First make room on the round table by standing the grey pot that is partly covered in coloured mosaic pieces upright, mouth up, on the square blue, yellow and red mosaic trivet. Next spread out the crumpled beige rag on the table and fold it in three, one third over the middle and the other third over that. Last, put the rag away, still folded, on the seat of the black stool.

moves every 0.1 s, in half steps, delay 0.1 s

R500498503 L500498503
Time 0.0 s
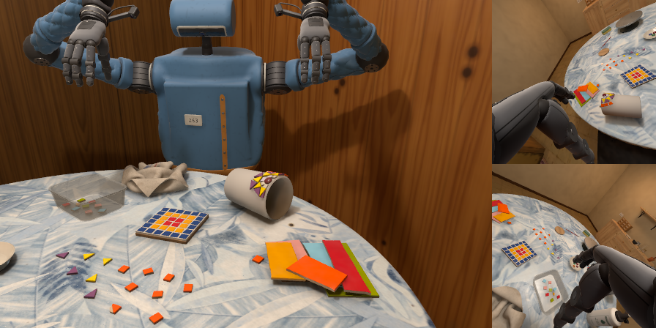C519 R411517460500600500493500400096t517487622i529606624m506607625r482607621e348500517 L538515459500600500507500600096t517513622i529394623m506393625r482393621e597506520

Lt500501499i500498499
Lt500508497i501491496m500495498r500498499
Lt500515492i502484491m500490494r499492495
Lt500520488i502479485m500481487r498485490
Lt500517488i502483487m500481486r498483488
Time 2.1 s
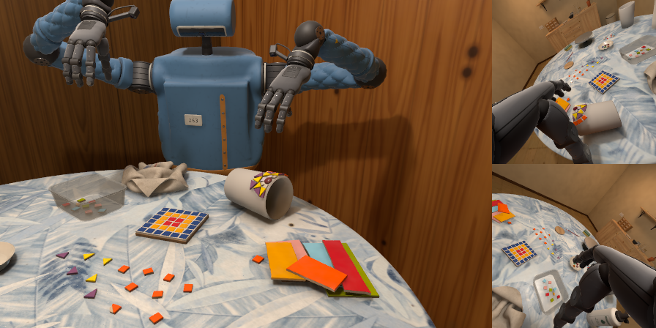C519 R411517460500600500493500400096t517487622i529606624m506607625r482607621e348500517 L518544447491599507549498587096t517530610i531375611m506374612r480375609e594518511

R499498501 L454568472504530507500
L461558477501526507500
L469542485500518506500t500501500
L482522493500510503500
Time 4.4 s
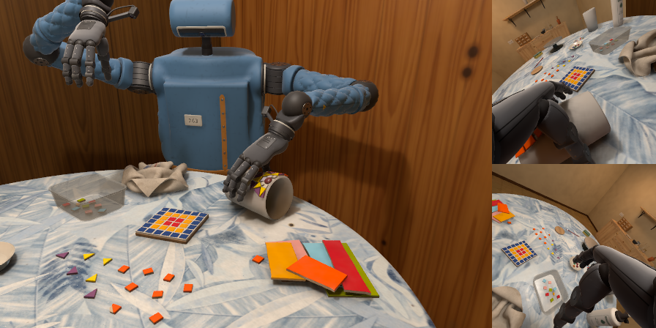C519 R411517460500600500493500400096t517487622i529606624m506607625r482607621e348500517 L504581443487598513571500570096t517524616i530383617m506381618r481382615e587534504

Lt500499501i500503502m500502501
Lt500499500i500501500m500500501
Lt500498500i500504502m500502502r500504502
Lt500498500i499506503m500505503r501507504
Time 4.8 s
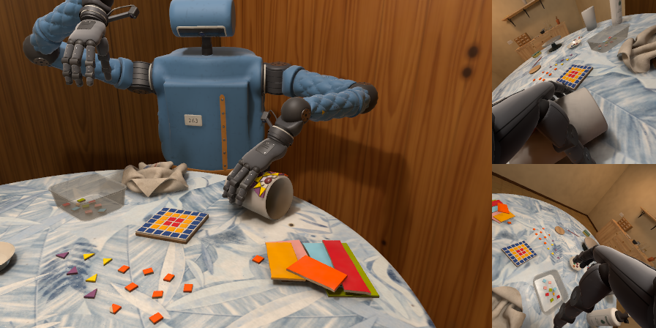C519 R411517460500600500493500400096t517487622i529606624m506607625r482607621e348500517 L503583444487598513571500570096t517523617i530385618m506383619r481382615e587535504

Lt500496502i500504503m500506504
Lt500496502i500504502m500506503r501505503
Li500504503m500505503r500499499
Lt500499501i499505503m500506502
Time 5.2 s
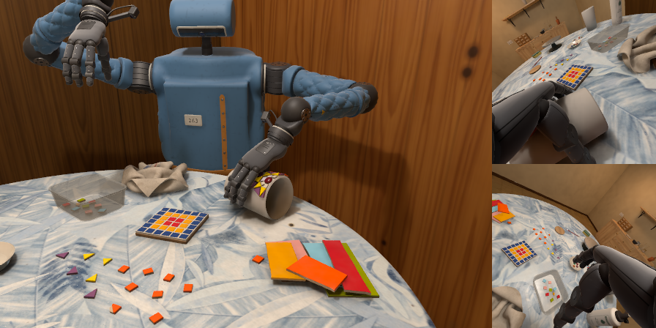C519 R411517460500600500493500400096t517487622i529606624m506607625r482607621e348500517 L503583444487598513571500570096t517520618i530390621m506389623r482389619e587535504

Lt500496502m500505501
Lt500495502i499505502m500505500
Lt500494503i500501500m500505500
Lm500505500
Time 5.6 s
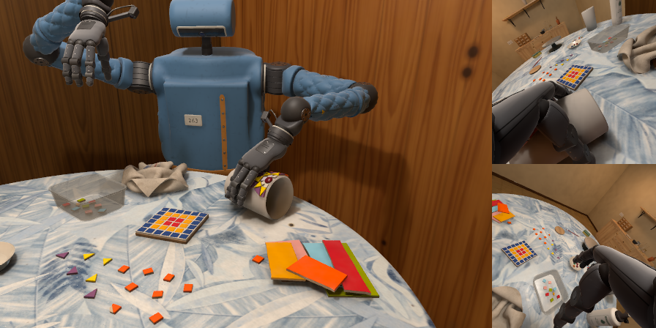C519 R411517460500600500493500400096t517487622i529606624m506607625r482607621e348500517 L503583444487598513571500570096t517516620i529394623m506395624r481387617e587535504

Lt500497501m500506500
Lt500501499m500505500
Lm500501500
Lt500488503i499508502m500503500r500501500
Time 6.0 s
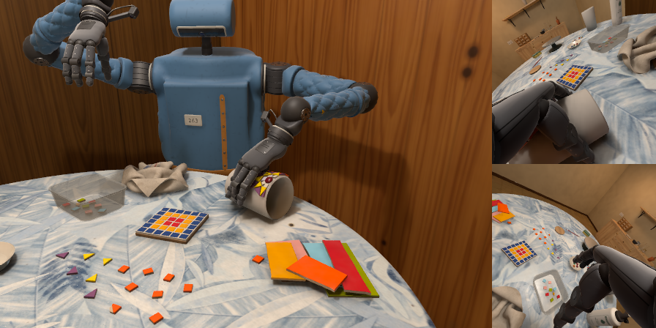C519 R411517460500600500493500400096t517487622i529606624m506607625r482607621e348500517 L503583444487598513571500570096t517513622i529395624m506401624r481387617e587535504

Lt500473505i499515503m500507500r500503501
Lt501462504i499520504m500511500r500504501
Li499520504
Lr500502501
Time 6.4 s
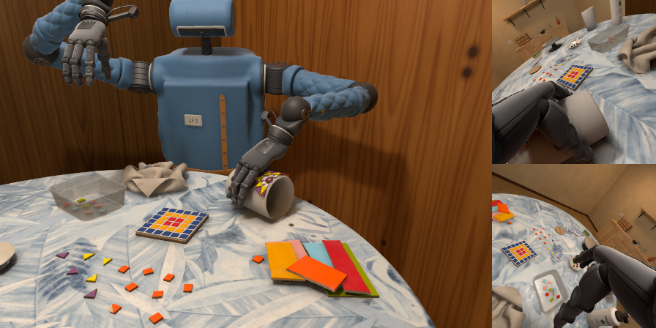C519 R411517460500600500493500400096t517487622i529606624m506607625r482607621e348500517 L503583444487598513571500570092t517509622i529398625m506403624r482390618e587535504

Lt501466503i499519503
Li499519503m500511500
hold
L501498501i499520504r500501501
L501482501
L500462500496502498500
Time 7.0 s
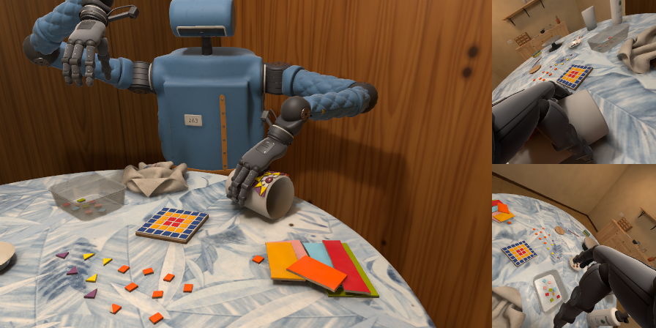C519 R411517460500600500493500400096t517487622i529606624m506607625r482607621e349500517 L503583444487598513571500570092t516509623i529398625m506402624r482392620e587535504

L496430501489504497500t503466503r500503501
L494410503485506493500
L484412498478508488500t504466503r501508502
L472432491471510484500e481466480
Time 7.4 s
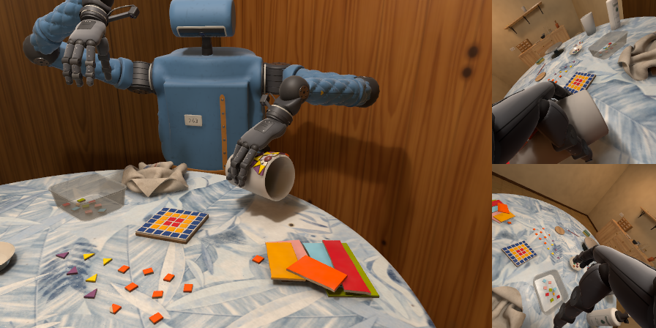C519 R411516460500600500493500400096t517487622i529606624m506607625r482607621e349500517 L503569443492600505573503568092t515509623i529398625m506402625r482395621e587530504

L464460485468510484500e474476475
L459482484468510484500e468488472
L458492482468510484500e464496471
L457490481468512484500e464498471
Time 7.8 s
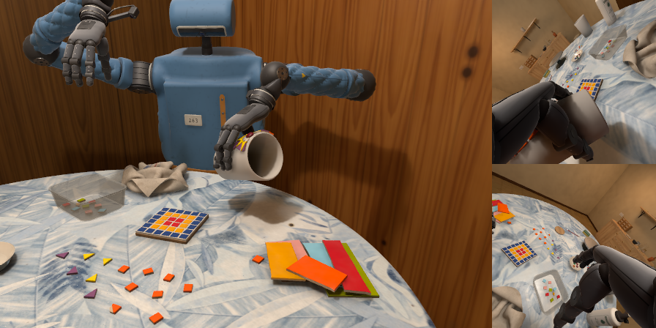C519 R411517460500600500493500400096t517487622i529606624m506607625r482607621e348500517 L496563439504598482579508561092t517509623i529398625m506402625r483399622e583525499

L458492482469512482500e462498472
L459494481469510482500e460498472
L459492481468510484500e462500475
L459494481468510484500e464504477
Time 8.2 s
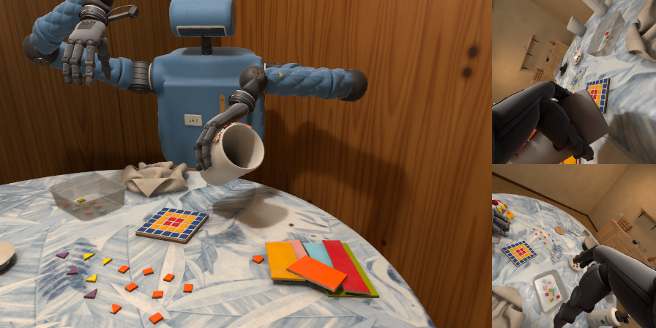C519 R411517460500600500493500400096t517487622i529606624m506607625r482607621e348500517 L486562433513590459585511552091t517509623i529398625m506402625r483400622e575524493

L459492481468512484500e462504478
L461494482468512484500e461506479
L461494482469510485500e459508481
L459496481471510484500e457510481
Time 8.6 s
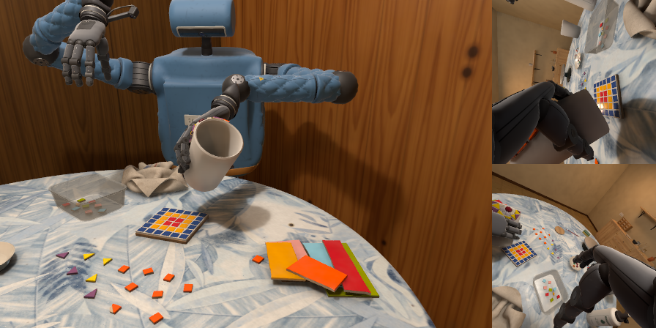C519 R411517460500600500493500400096t517487622i529606624m506607625r482607621e348500517 L478561427519576438590511542091t518508623i529398625m506402625r483400622e567525488

L459494481469512482500e459510484
L461496482468512484500e461510485
L461496482468510484500t501467503i499520503
L464498479468510484500
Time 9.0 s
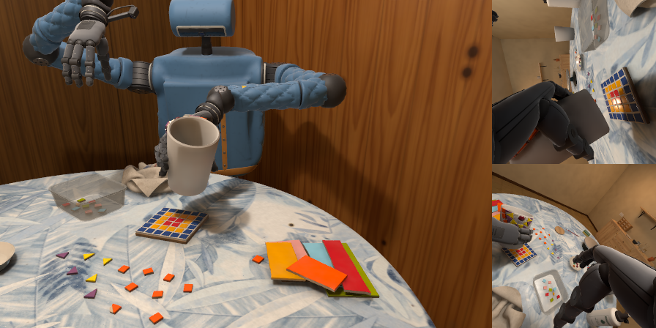C519 R411517460500600500493500400096t517487622i529606624m506607625r482607621e348500517 L469561422522556420594508532091t518509623i529398625m506403625r483400622e558527485

L464500479468512484500
L466508482471510484500
L475528488476508487500
L486546494480508491500
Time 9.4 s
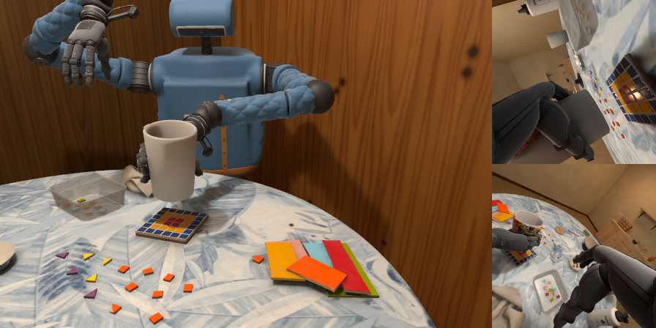C519 R411517460500600500493500400096t517487622i529606624m506607625r482607621e348500517 L461562417521534408597503523092t518509623i529398625m506403625r483400622e550531482

L496550498485506493500e489540503
L500542503490504496500e491530503
L501522504496502498500
Lt500467503i499520504
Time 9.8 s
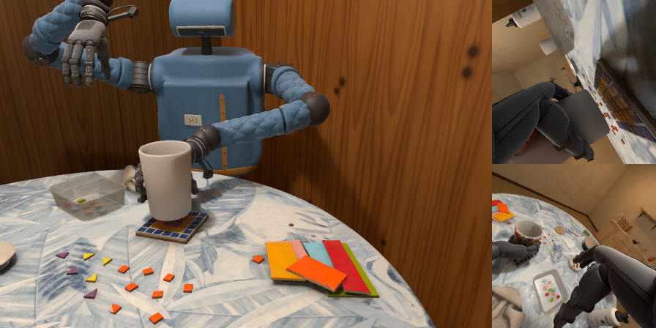C519 R411517460500600500493500400096t517487622i529606624m506607625r482607621e348500517 L459573416519524405598500519092t518509623i529398625m506403625r483400622e547539483

hold
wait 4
L503494500
hold
hold
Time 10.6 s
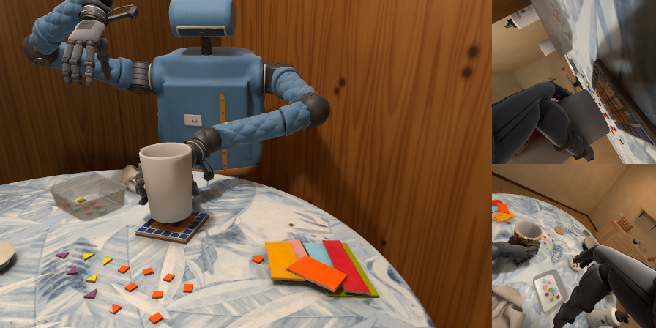C519 R411517460500600500493500400096t517487622i529606624m506607625r482607621e348500517 L459573415519524405598500519091t518509623i528399625m506403625r483400622e548540483

L501494504t499467503i499519503m500511500r499501500
Li499519503r499501500
L501500504i500518503r499501500
L500510506i500517503r499502500
L500520506i500517503m500512500r499502500
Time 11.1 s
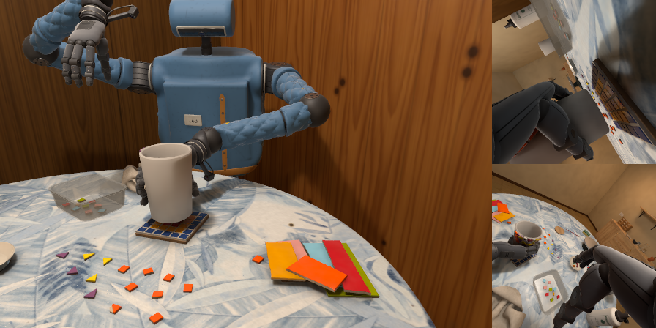C519 R411517460500600500493500400096t517487622i529606624m506607625r482607621e348500517 L460574416519524405598500519090t517508623i528401626m506402625r483400622e548540483

L500520506i500517503r499503500
L500514506i500518503r499503500
Li500519503r499503500
Li500518503r499504500
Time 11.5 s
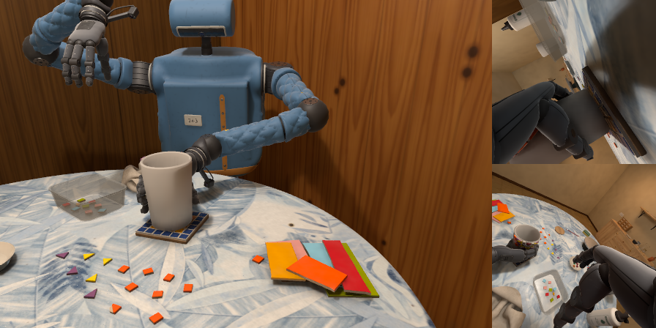C519 R411517460500600500493500400096t517487622i529606624m506607625r482607621e348500517 L459579416519524405598500519090t517508623i528400625m506402625r483400621e547544484

L501494501i500517503r499504501
Li500517503r499504501
L501496501t499484503i500509502m500506500r500502500
Lt500501500i500501500m500501500r500500499
Li500500501m500499500r500499500
Lt499500500i500499500m500498500r500498500
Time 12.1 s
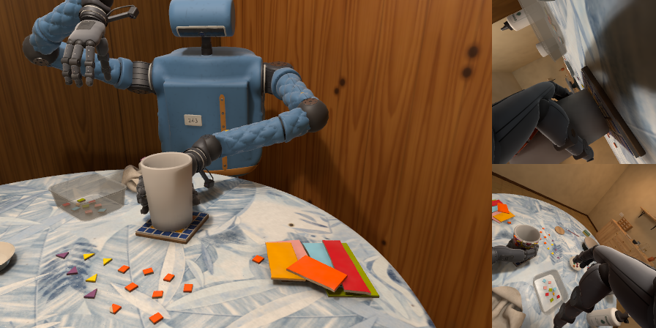C519 R411517460500600500493500400096t517487622i529606624m506607625r482607621e348500517 L459579416519524405598500519093t518510623i528399625m506402625r483400621e547544484

Lt499500500i500499500m500498500r500498500
Lt499500500m500497500r500497500
Lt499505498i501492496m500491499r499492499
Lt499511494i502485491m500486495r499487495
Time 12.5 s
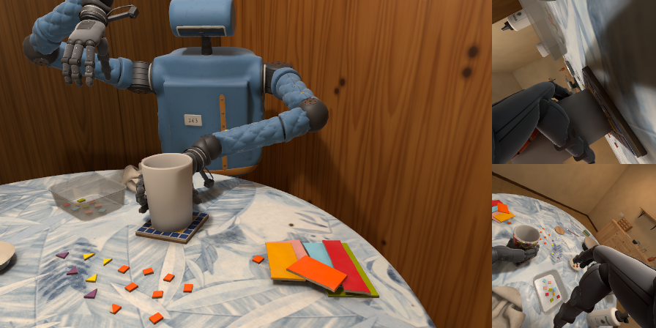C519 R411517460500600500493500400096t517487622i529606624m506607625r482607621e348500517 L459578416519524405598500519096t518513622i529396624m506398625r482397621e547544484

Lt498518490i503478484m500486493r498484492
Lt499514492i502484489m500486491r499489493
Lt500507496i501493495m500490493r499491494
Li500501501
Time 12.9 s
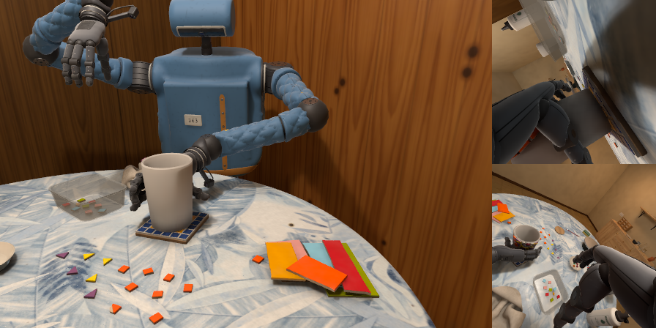C519 R411517460500600500493500400096t517487622i529606624m506607625r482607621e348500517 L459578416519524405598500519096t516530613i531375611m506381617r481381613e547544484

L500494514
L494486534
L489474558m500499500e497490497
L486464580e496486496
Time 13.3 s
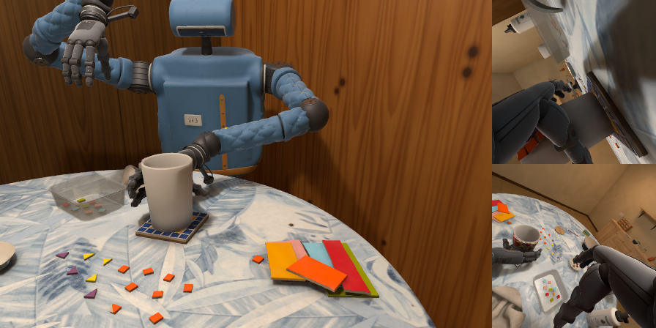C519 R411517460500600500493500400096t517487622i529606624m506607625r482607621e348500517 L458577421519524405598500519096t517530613i531378613m506377614r480377611e547544484

R503498503t500505501i499495501m500494500r500495500 L485460594t500494503i499505504m500505504r501506504e492490497
R503502503t500511502i499489501m500489500r501489500 L487458599501498501500t500488506i499510508m500511508r501512508e485492495
R508512503500498500500i499488501m500488500r501488500 L502458584508492506500t500488506i499512508m500512508r501512508
R516526502503494500500t500512500i499488500m500488500r501489500 L526462556520484512500i499513508m500513507r501512507
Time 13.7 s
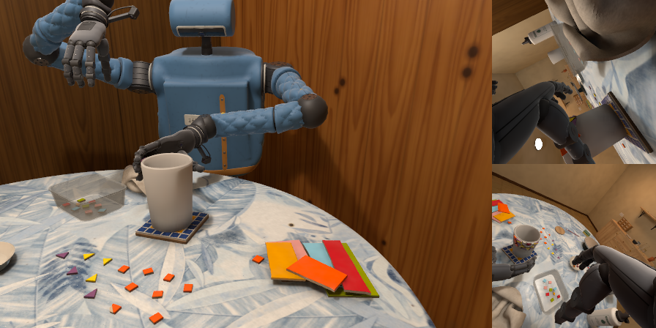C519 R411518460500600500493500400087t517495624i528597625m506599625r483599621e348500517 L456569441519526405598501520096t517523617i530384618m506383619r481385616e546541483

R523536500504492502500t500511500i499488500m500488500r501488500 L542468532525480515500i498514506m500513504r501512503
R524540502504492502500t500510500i499489500m500488500r501488500 L548472518527478516500t500498500i499512503m500512502r501512502
R523538503503492500500t500512500i499489500m500488500r501488500 L549472514527478516500t500498501i499510502m500511501r501511500
R523538503503492500500t500512500i499494500m500489500r501489500 L549472514525478518500t500497502i499509500m500512500r501512500
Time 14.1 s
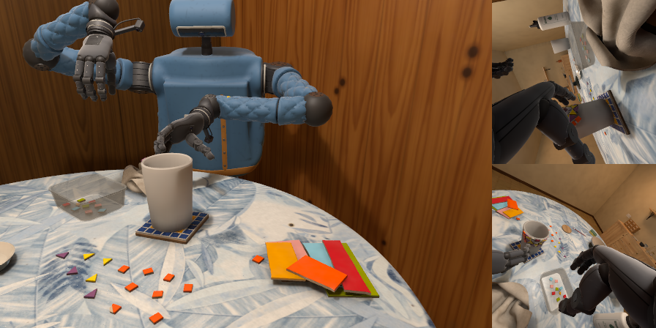C519 R415526460499600503499503400060t517507624i527583625m506584625r484584621e349504515 L465563448528545416593507535096t517516620i528401625m506399625r483400621e549540483

R523538503503492500500i500495500m500495500r500495500 L551474515525478518500t500492503i499511500m500512500r501512500e531486506
R521538502503492500500t500502500i500496500m500496500r500496500 L552474514527478516500t500488503i499510500m500512500r501512500
R521538502503492500500t500502500 L551472512527480516500t500487502i499510500m500511500r501511500
R521538502504492502500t500506499i500495499m500497499 L548474512527480516500t500488501i500504500m500505500r500505500
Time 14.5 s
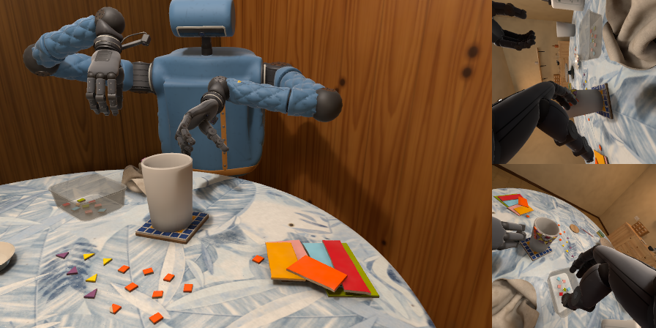C519 R420535460499600506505506400043t517517624i526576625m506576625r485576621e350507513 L476558451534565432585509551076t517507624i527413625m506414625r484415621e556537485

R523538503504492502500t500501500i500499500m500499500 L551474512527478516500t500490500i500503500m500504500r500503500
R521540502504492499500t499500500 L551474512525478518500t500490500i500504500m500502500
R521538502504492499500t500498500 L551474512525480518500t500490500
R521538502503494500500 L551476512527480516500t500499500i500501500m500502500r500501500
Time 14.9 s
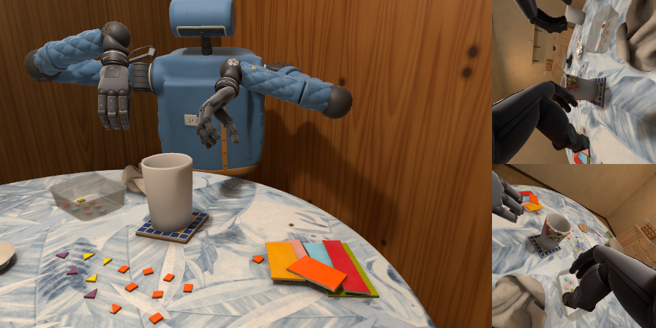C519 R425544460498600509511509401039t517519624i526575625m506575625r485575621e351512510 L487554454533581452575508566058t517493624i527419625m506419625r484419621e564535488

R523538503503494500500 L551476512527478516500t500489499i499508499m500505499
R521540502504492502500 L552476511525478515500t500498500i500500499m500501500
R520538503504492502500 L552474511525480515500t500497500i500499500m500499500e538488522
R521538502503492500500 L553476512527480516500e539488523
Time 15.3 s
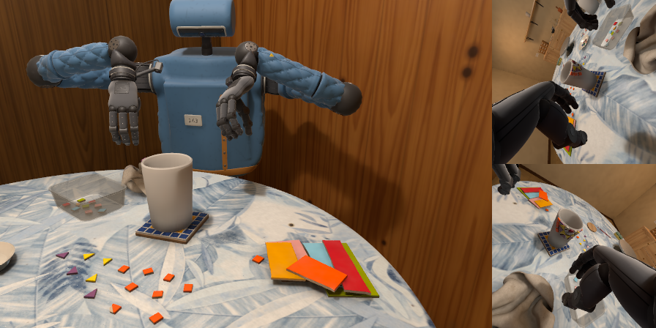C519 R429554460497599512517512402040t517518623i526575625m506575625r485575621e354516508 L498549457528592475563502578047t517486624i526423624m506422624r484420621e571534491

R521538502503492500500e512516489 L552476514525480518500
R521540502503492500500 L551478512527480516500
R521536502503492500500 L551476512527478516500t500499500
R520540503504492499500 L551478512525480515500e535482528
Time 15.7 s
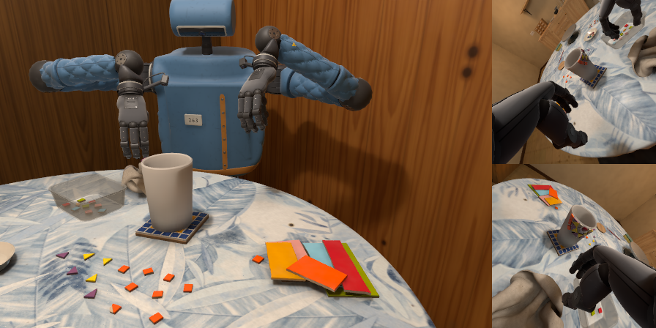C519 R434563460496599514523515404040t517518623i526575625m506575625r485575621e356519505 L510545461518598498550493586050t517487624i527420625m506420625r484420621e580531497

R517534503503494500500 L546480511522482515500e538480531
R514524503503496500500 L537482509517486512500e524488522
R507514502 L521488508511492506500e510494510
R501504501 L507494504
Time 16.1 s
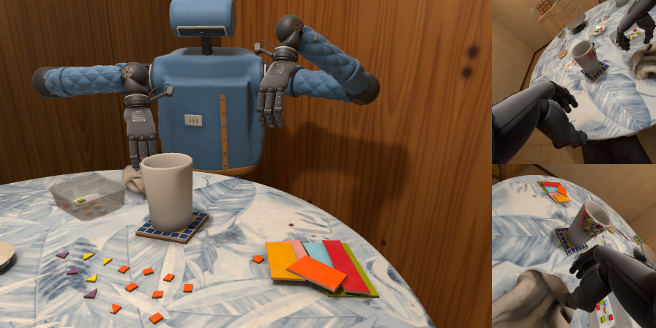C519 R438570460495598517527517405040t517518623i526575625m506575625r485575621e359523503 L518541463507599514541484590050t517486624i527420625m506420625r484420621e587528503

hold
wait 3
R498496504 L497498503
R498494504
L497498503
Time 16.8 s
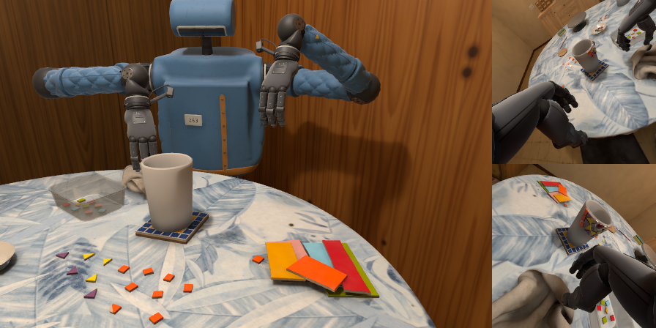C519 R438570461495598517527517405040t517518623i526575625m506575625r485575621e359524503 L519541463507599516540483590050t517486624i527420625m506420625r484420621e588528504

hold
hold
R499520501
R499542501
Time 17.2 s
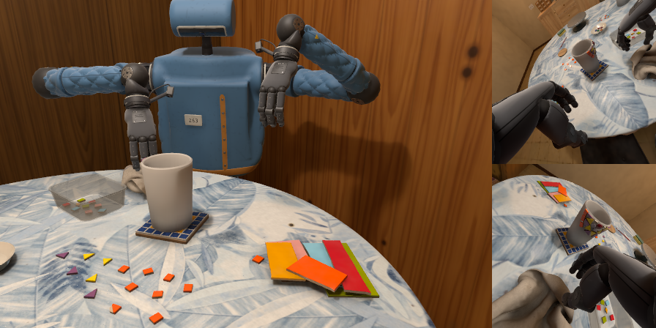C519 R438570460495599517527517405040t517518623i526575625m506575625r485575621e359523503 L519541463507599516540483590050t517486624i527420625m506420625r484420621e588528504

R500556500
R500558500
R500552503
R500540503
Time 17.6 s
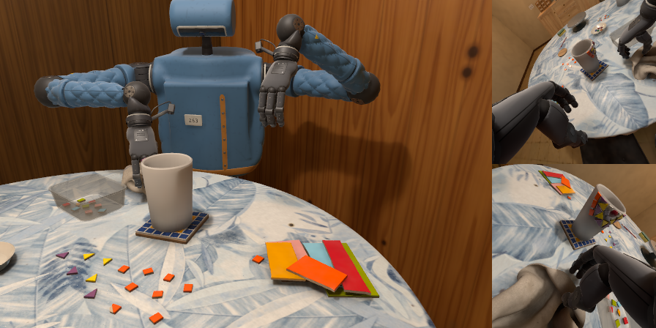C519 R438583460495598517527518405040t517518623i526575625m506575625r485575621e359529503 L519541463507598516540483590050t517486624i527420625m506420625r484420621e588528504

R500522503
hold
hold
R499498501t500503500i500497500m500497500r500497500
Rt500505500i499494500m500495500r500495500
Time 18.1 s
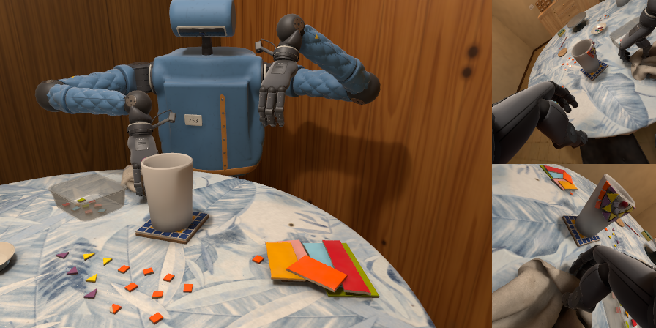C519 R438587460495598517527517405040t517518623i526575625m506575625r485575621e359533503 L519541463507599516540483590050t517486624i527420625m506420625r484420621e588528504

Rm500495500r500495500
Rt500504500i499494500m500495500r500495500
Rt500504500i499494500m500495500r500495500
Ri499494500m500495500r500494500
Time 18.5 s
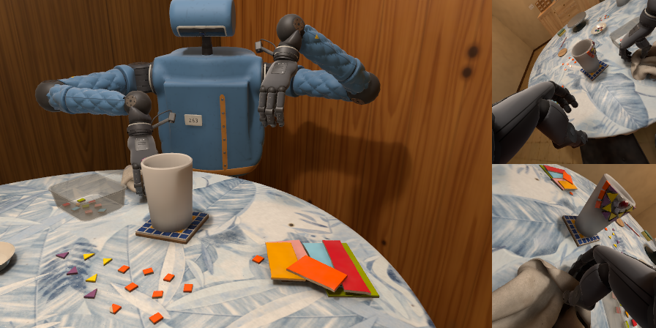C519 R438588460495598517527517405028t517523623i525568625m506568625r485569621e359533503 L519541463507599516540483590050t517486624i527420625m506420625r484420621e588528504

Rt500504500i499494500m500495500r500494500
Rt500504500i499494500m500495500r500494500
Rt500504500i499494500m500495500r501494500
Rt500504500i499493500m500495500r501494500
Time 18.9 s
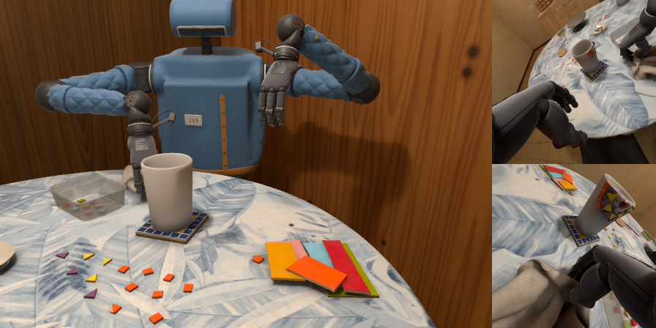C519 R438587460495598517527517405017t517528624i525560625m506562625r486562621e359533503 L519541463507598516540483590050t517486624i527420625m506420625r484420621e588528504

Rt500504500i499493500m500495500r501494500
Rt500505500i499493499m500495500r501494500
Rt500505500i499492499m500494500r501494500
Rt500505500m500494500r501494499
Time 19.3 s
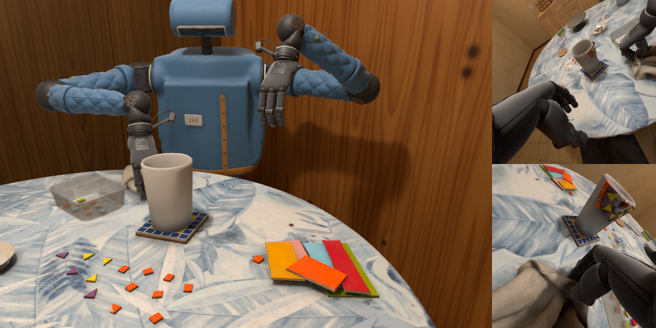C519 R438587460495598517527517405006t517532624i524553625m506556625r487554621e359533503 L519541463507599516540483590050t517486624i527420625m506420625r484420621e588528504

Rt500506500m500494500r501494499
Rt500503500m500494500
Rt501511497i499494498m500496498r500498500
Rt502525491i499485494m500493495
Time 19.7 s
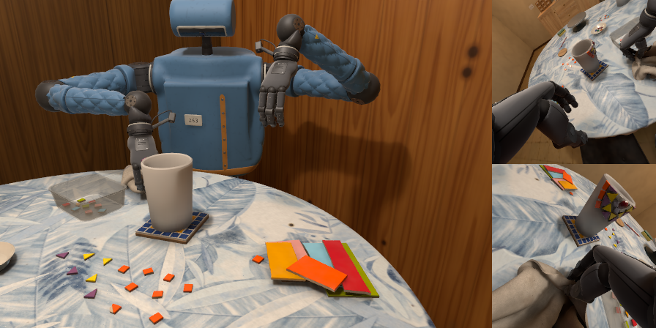C519 R438587460495598517527517405003t517532625i524552625m506551626r487548621e359533503 L519541463507599516540483590050t517486624i527420625m506420625r484420621e588528504

Rt504536484i498478490m500490493
Rt505538482i498477489m500488494
hold
hold
hold
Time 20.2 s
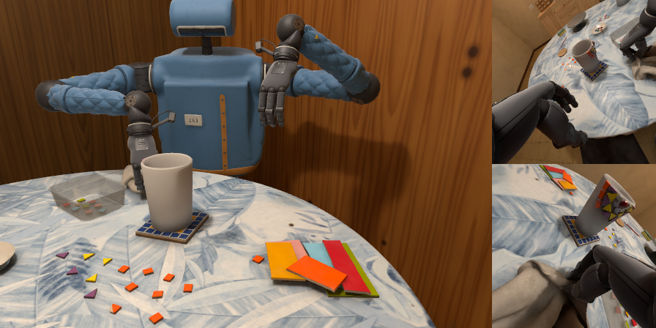C519 R438587460495598517527517405000t516535624i524550625m506551625r487548621e359533503 L519541463507599516540483590050t517486624i527420625m506420625r484420621e588528504

R500476503t506537482
R500450503
R500422503
R501406501 L500498503500498503500
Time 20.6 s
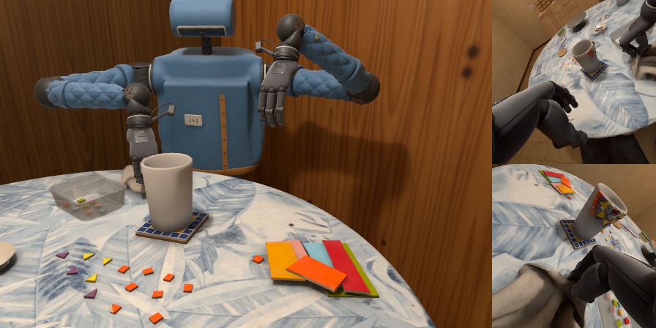C519 R438580460495598517527517405000t516535624i524550625m506551625r487548621e359530503 L519541463507598516540483590050t517486624i527420625m506420625r484420621e588528504

R510396502500504500500 L501496501500494508500
R518398505500510500500 L503496500500492517500
R525414506499516501500e534446484 L506496500499488525500
R530430505499520501500 L507494502499486531500
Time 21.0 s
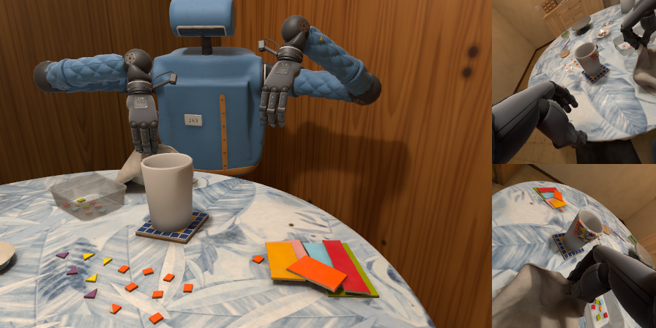C519 R440559461496599516522517404000t516535624i524550625m506551625r487548621e361519502 L519541463497599516537486592050t517486624i527420625m506420625r484420621e590529506

R535440505500520500500 L506494500501484533500
R535444505500520500500 L506494500501484533500
R532444505499522501500 L506494500499484531500
R534442506497522500500 L506494500499484531500
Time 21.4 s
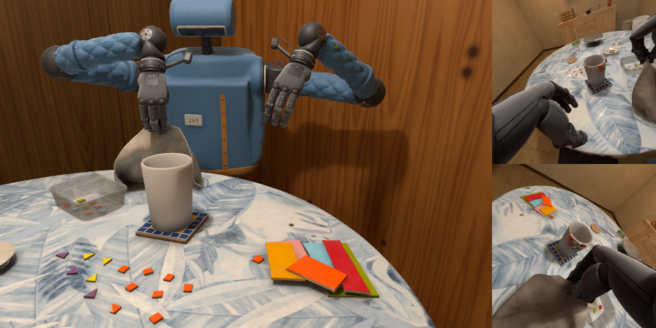C519 R448546461498599517506517402000t515535624i524550625m506551625r487548621e370510498 L519540462471595514528494596050t517486624i527420625m506420625r484420621e597532515

R534442506499520499500i498478489m500488493 L506496500501484533500
R531444506500520500500 L504496502501486533500
R532444505499520501500e547446502 L504496502501486533500
R534444506497520500500e549436511 L504496502501484533500
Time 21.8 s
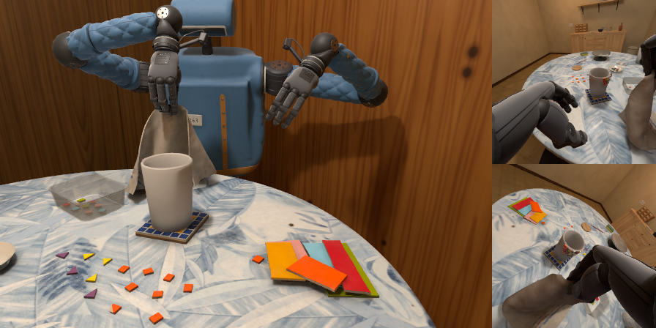C519 R456534462501599516490516402000t515535624i524550625m506551625r487548621e381501496 L520539462448585510518499598050t517486624i527420625m506420625r484420621e603534526

R532444508497522500500e546432519 L504498502499484531500
R531444506499522499500e549430525 L503498503499484531500
R532442505499520499500e553436527 L503496503501484533500
R531444506497520500500e556446527 L504496502499484534500
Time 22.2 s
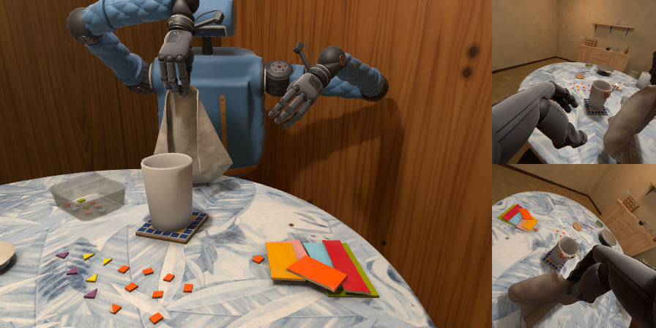C519 R464522463504599514474515404000t515535624i524550625m506551625r487548621e392485500 L520539462428569502505502600050t517486624i527420625m506420625r484420621e608531538

R531444506499520501500e559454527 L503500500499484531500
R530446505499520499500e558464522 L501498501501484530500
R524456505499516499500 L500496503499488525500
R515468505499510499500 L500498503500492517500
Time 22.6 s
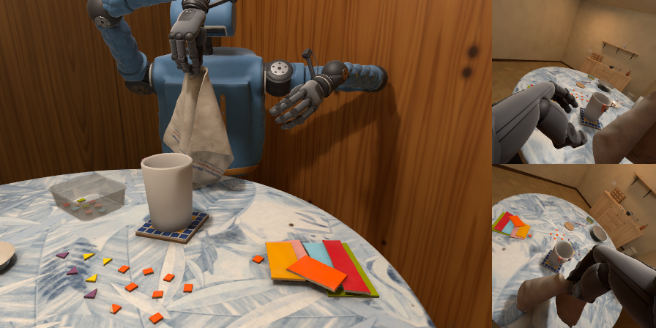C519 R471510464506599513460514409000t514535624i524550625m506551625r487548621e404474507 L521538461414550493493501600050t517486624i527420625m506420625r484420621e610525547

R506482503500506500500 L499498501500496508500
R500494503
hold
L497496503500500500500
